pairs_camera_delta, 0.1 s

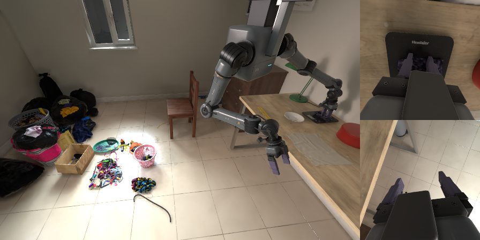R 503 230 764, 34 93 13, -81 36 -47, 94. L 1271 -47 1343, 22 78 59, 0 60 -80, 38. Base. Camera 1607, 0 -80 -60

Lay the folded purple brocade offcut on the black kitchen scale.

R: position x=-1 y=+0 z=+0 | L: position x=-2 y=+3 z=+3 rotation rx=+0.2 ry=-0.3 rz=+0.3 grip=+10 | base forward=+0 left=+0 turn_left=+0.0
